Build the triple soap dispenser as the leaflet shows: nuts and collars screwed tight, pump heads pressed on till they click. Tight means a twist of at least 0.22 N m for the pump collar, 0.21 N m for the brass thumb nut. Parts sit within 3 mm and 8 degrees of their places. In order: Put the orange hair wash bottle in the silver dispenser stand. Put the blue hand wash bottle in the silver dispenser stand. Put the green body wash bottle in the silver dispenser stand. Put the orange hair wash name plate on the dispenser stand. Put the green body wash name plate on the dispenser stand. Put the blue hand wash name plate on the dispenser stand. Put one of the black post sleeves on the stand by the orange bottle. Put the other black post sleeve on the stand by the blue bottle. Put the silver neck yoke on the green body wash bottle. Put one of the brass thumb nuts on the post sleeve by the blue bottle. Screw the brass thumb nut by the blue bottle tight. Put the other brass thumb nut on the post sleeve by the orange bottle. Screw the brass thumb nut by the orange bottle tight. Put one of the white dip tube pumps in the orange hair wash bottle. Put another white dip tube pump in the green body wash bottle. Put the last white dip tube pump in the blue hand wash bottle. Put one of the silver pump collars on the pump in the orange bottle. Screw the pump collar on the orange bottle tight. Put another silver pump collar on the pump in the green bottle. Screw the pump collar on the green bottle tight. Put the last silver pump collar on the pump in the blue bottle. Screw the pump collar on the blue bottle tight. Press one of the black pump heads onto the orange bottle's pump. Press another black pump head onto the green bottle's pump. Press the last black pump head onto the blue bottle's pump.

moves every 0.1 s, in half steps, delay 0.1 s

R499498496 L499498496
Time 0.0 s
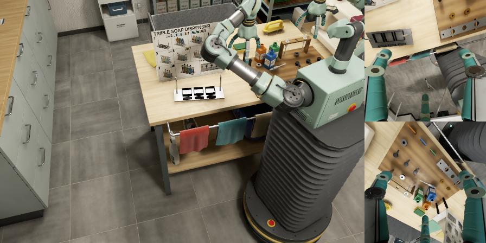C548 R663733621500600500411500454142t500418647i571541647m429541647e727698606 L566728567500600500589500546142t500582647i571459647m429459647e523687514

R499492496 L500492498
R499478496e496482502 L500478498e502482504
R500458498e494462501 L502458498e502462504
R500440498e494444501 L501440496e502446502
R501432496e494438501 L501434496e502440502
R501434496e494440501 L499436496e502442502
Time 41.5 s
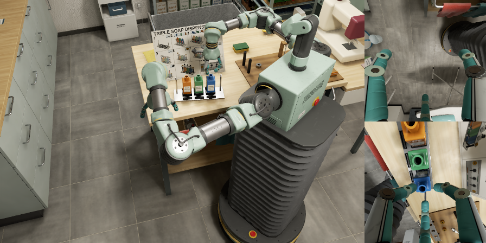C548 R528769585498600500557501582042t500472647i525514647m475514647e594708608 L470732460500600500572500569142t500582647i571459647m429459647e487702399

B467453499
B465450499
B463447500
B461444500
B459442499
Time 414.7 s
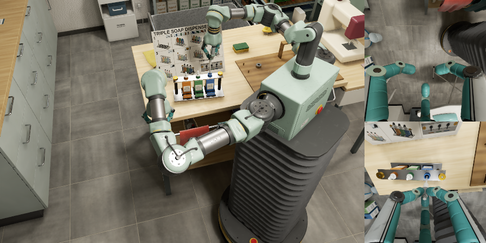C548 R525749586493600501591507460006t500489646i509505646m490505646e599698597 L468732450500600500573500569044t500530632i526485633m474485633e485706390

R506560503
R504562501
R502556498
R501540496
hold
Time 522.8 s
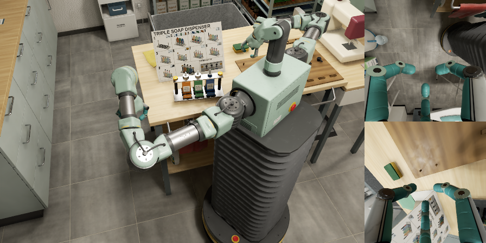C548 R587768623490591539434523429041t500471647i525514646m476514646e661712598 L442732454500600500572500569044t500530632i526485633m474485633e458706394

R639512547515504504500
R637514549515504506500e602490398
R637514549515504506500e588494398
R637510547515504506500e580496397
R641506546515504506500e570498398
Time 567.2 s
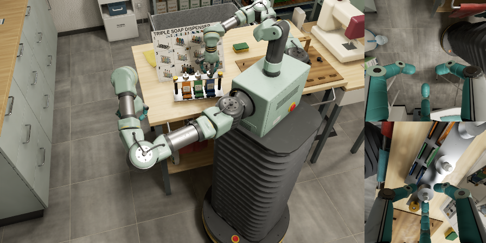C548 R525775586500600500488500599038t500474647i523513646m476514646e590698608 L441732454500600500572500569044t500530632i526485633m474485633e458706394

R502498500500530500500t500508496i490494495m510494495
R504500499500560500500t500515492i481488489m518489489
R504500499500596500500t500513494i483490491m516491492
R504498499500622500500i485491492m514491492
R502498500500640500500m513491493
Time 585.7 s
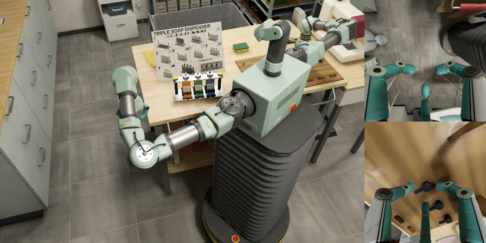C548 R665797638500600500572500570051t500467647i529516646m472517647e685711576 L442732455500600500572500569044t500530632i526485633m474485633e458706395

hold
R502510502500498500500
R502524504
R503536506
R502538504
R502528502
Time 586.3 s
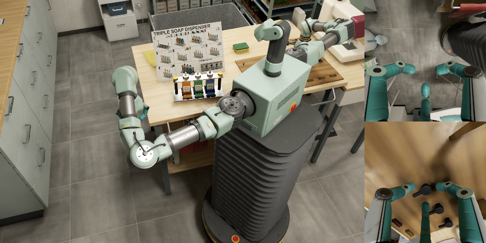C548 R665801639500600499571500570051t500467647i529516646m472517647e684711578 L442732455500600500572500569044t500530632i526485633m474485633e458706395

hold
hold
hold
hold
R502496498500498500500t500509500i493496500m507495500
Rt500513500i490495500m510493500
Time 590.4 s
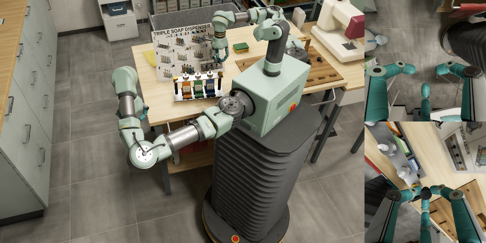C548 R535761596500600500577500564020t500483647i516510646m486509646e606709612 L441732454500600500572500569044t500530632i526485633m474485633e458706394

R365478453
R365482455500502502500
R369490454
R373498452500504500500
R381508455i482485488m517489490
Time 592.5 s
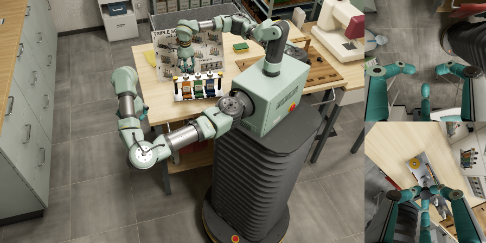C548 R492763582500600500579500561020t500482647i517509646m486508646e561709597 L441732454500600500572500569044t500530632i526485633m474485633e458706394

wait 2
R500504500498502500500
R498510500496504499500
R498514498
R500512498
R502510500
R504508499
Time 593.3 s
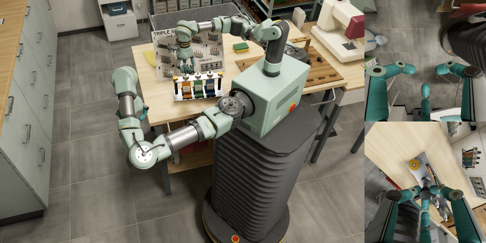C548 R492765582500600498580501560020t500482647i517509646m486508646e561710597 L441732454500600500572500569044t500530632i526485633m474485633e458706394

hold
hold
Rt501518491i480486487m517489491
Rt501520489i478484484m519488488
Rt501522488i476483482m521487486
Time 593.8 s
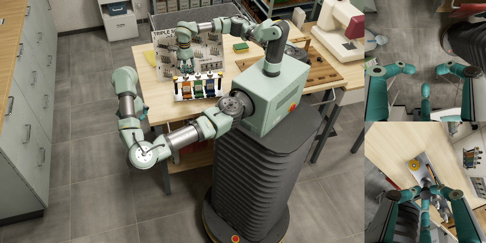C548 R492766582500600498580501560020t500482647i517509646m486508646e561711597 L441732454500600500572500569044t500530632i526485633m474485633e458706394

hold
hold
R504504499
R502508502
R504512501
R504516501
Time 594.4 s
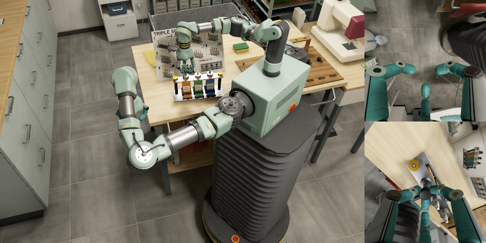C548 R491766582500600498580501560019t500483647i516508646m486508646e561711597 L441732454500600500572500569044t500530632i526485633m474485633e458706394

R504518501
R502518502
hold
R502512502
hold
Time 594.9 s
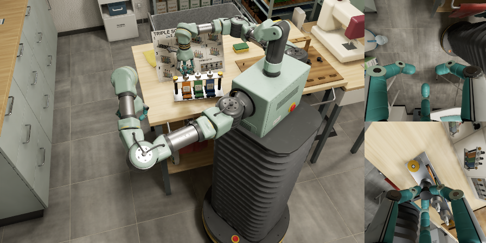C548 R491768582500600498580501560019t500483647i516508645m485508646e561712597 L441732454500600500572500569044t500530632i526485633m474485633e458706395

hold
R504502501
R502494502
hold
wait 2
Rt501522488i477484484
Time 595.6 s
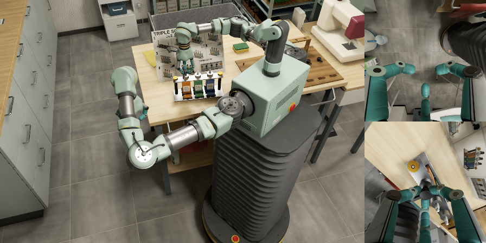C548 R491768582501600498580501560019t500483647i516508645m485508646e561712596 L441732454500600500572500569044t500530632i526485633m474485633e458706395

Rt501517492i483487490m515490492
R504496499t501516492i483488490m514491492
Rt500512495i487490493m511493495
Rt500504498i495496497m504497498
Rt500499500i500500499m499500500
Rt500498500i501501500m499501500
R504494499t500497500i502501500m498502500
R502480500t500497499i503502499m497502499
R502462500t500492499i508505500m492505500
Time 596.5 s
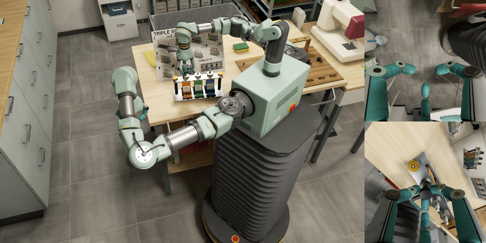C548 R491767582500600498580501560025t500479647i518510646m483509647e561711597 L441732454500600500572500569044t500530632i526485633m474485633e458706394

R500450498i505504500m493504500
R500450498t500495500i503502501
R502462498
hold
hold
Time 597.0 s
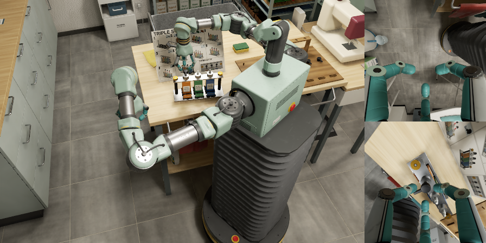C548 R491759582500600498580501560040t500472647i524514646m476514646e560706596 L441732454500600500572500569044t500530632i526485633m474485633e458706394

hold
hold
B499499500
B493494500
B481485500
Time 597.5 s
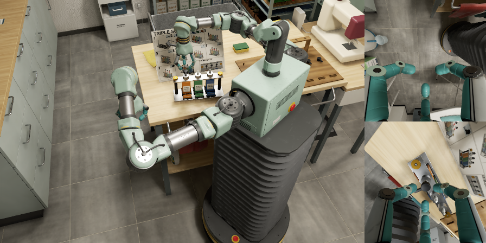C548 R491759582501600498580501560040t500472647i524514646m476514646e560705596 L441732454500600500572500569044t500530632i526485633m474485633e458706394

B469476500
B461470499
B459469499
B464472500
B474480500
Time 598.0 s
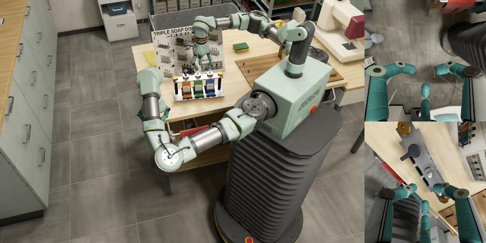C548 R516758579500600498580501560040t500472647i524514646m476514646e582705594 L466731451499600500573500569044t500530632i526485633m474485633e478706391

B487490500
hold
hold
hold
hold
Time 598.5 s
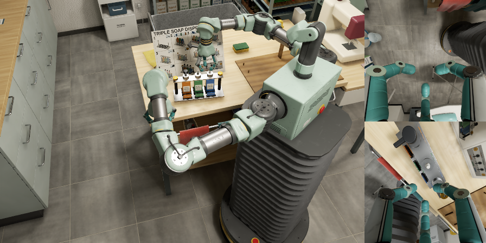C548 R518760578501600498580501560040t500472647i524514646m476514646e588706591 L468733451501600500573500569044t500530632i526485633m474485633e487706391

hold
hold
hold
hold
hold
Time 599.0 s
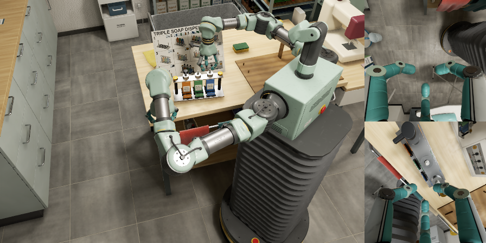C548 R521759578500600498580501560040t500472647i524514646m476514646e589705592 L471732450500600500573500569044t500530632i526485633m474485633e487706390

hold
hold
hold
R529500508 L506496499
R553506517500498500500
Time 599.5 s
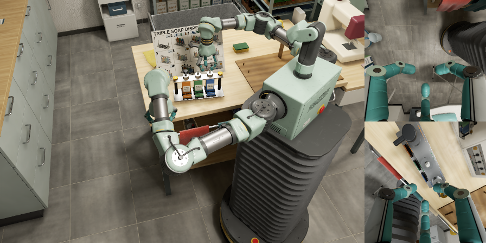C548 R520759578500600498580501560040t500472647i524514646m476514646e589705592 L470732450500600500573500569044t500530632i526485633m474485633e487706390

R585516532
R608520541500498500500
R627524548500498500500
R637526549500496500500
R640528551
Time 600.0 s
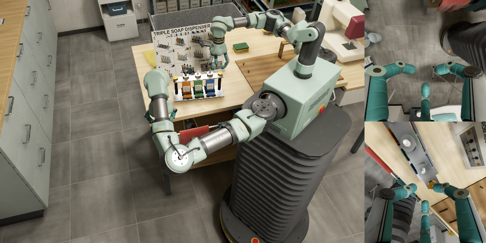C548 R537763585500600498580501561040t500472647i524514646m476514646e604708600 L470732450500600500573500569044t500530632i526485633m474485633e487706390

R636528551e630524536
R634526551500498500500e631522528
R631524550500496500500e629520518
R631524548
R631526548
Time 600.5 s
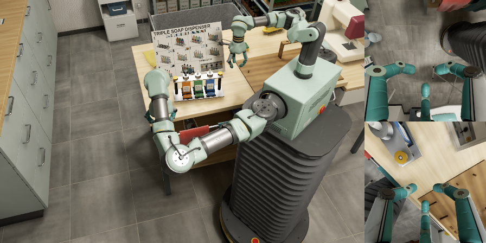C548 R563768595500600499578501562040t500472647i524514646m476514646e630712607 L470732450500600500573500569044t500530632i526485633m474485633e487706390

R631528548500498500500
R631530550500496500500
R635530549
R638530551
R638528551500498500500
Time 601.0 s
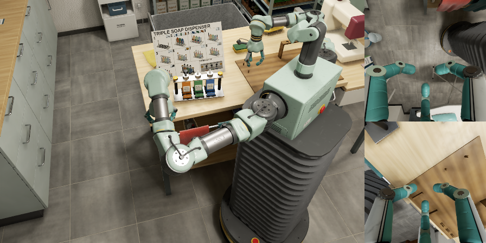C548 R589774605500600499577501564040t500472647i524514646m476514646e657714606 L470732450500600500573500569044t500530632i526485633m474485633e487706390

R638528551502496500500
R636528551
R636530553
R636530553500498498500
R636530551500496498500
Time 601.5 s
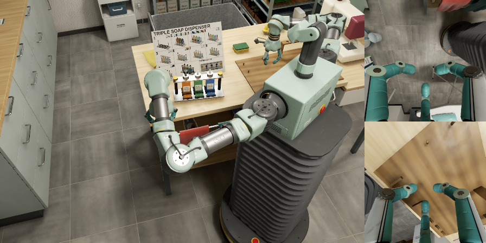C548 R615780615499600499576501565040t500472647i524514646m476514646e681714598 L470732450500600500573500569044t500530632i526485633m474485633e487706390

R636528551
R636528551502496500500
R634528553
R634528551
R632528552502498500500
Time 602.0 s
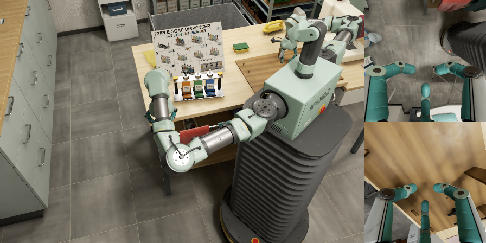C548 R641786626500600499574501567040t500472647i524514646m476514646e698714588 L470732450500600500573500569044t500530632i526485633m474485633e487706390

R630528552502496500500
R630526552
R627526550500496500500
R623526549
R616526544502498500500
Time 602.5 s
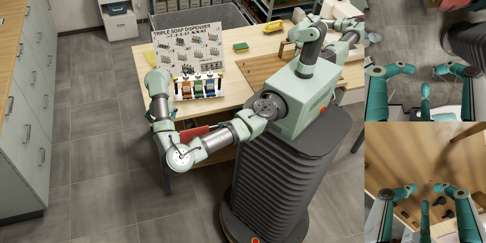C548 R666792636500600499573501569040t500472647i524514646m476514646e705712582 L470732450500600500573500569044t500530632i526485633m474485633e487706390

R599524536502498500500
R580520526
R550512516
R527504507
hold
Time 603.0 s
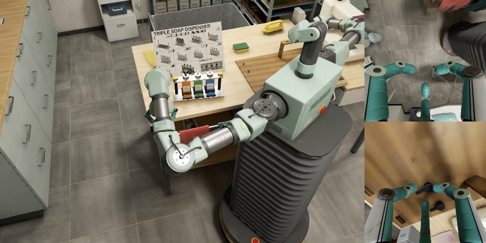C548 R683797642499600500572501570040t500472647i524514646m476514646e706712581 L470732451500600500573500569044t500530632i526485633m474485633e487706390

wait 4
R499498496
R497498494
hold
hold
hold
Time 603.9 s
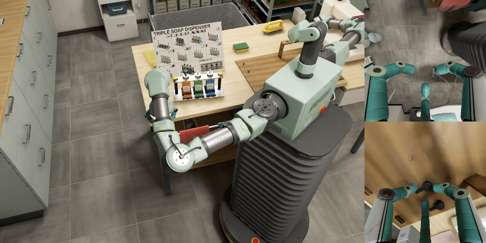C548 R683797642500600500572500570040t500472647i524514646m476514646e706712581 L470732450500600500573500569044t500530632i526485633m474485633e487706390

hold
R501510504
R499522510
R500532512
R499534510
R501524504
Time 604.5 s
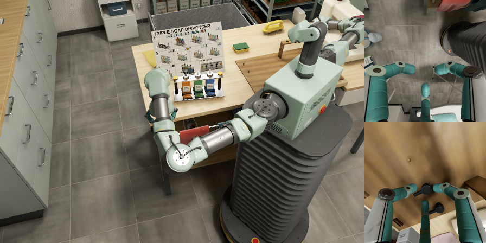C548 R683800644500600500572500570040t500472647i524514646m476514646e704713582 L470732450500600500573500569044t500530632i526485633m474485633e487706390

hold
hold
hold
R500498498
hold
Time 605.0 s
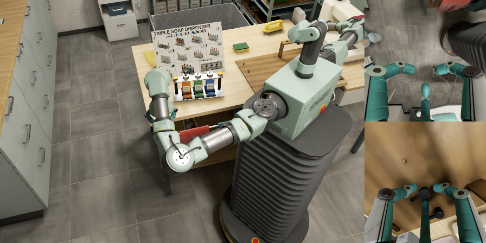C548 R683803644500600500572500570040t500472647i524514646m476514646e703714583 L470732450500600500573500569044t500530632i526485633m474485633e487706390

Rt500504500i497498500m503498500
R500498498500498500500t500512500i490494500m510494500
Rt500512500i490494500
Rt500504500i498499500m503499500
Rt500505497i493496496m507496496
Rt500512493i485491490m516491490
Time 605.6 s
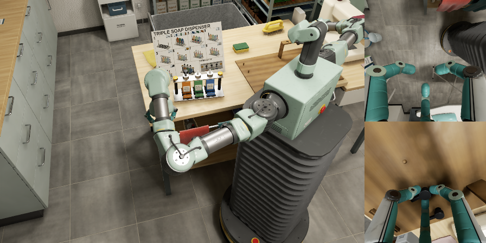C548 R683803644500600500571500570023t500481647i516509647m482510647e703714584 L470732450500600500573500569044t500530632i526485633m474485633e487706390

R502494500t500519489i476487484m524486484
R500478500t500516492i480489488m520488488
R498460500t500512495i485492493m515490492
R490452497
R477456491
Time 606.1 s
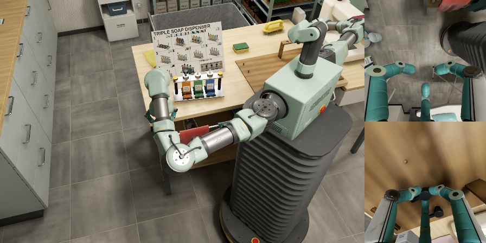C548 R683801645500600500571500570019t500483645i515508645m484509645e703714583 L470732451500600500573500569044t500530632i526485633m474485633e487706390

R449462482500502500500t500512494i485492492
R420466474
R391464466500504500500
R372462460
R363462453500504500500
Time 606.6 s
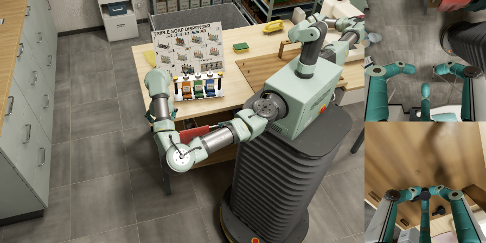C548 R672794641500600500572500570020t500482646i515508645m483509646e704713582 L470732450500600500573500569044t500530632i526485633m474485633e487706390

R360464449
R364464447500504500500
R368462444e452504538 Le500500502
R370462448500504500500e445504543
R371464450e437502546
